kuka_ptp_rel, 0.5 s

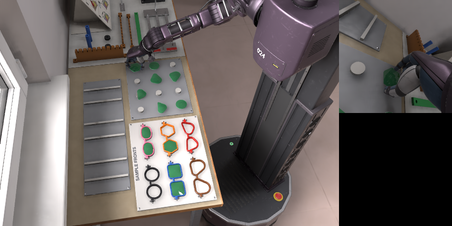R joints -25 38 19 92 18 -48 42, 312 -506 17, 1 -1 -100, 71 -70 2, 28, tips 13 11 105, 13 67 105, 5 37 59, -8 34 52, -18 33 48. Torso joints 785. Base. Camera 761 428 1119, -32 -48 -82, -83 55 1

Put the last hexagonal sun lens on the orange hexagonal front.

PTP_REL {A1 -1.25, A2 -0.88, A3 0.93, A4 6.16, A5 -1.56, A6 -4.76, A7 1.67}
GRIP(13.6)
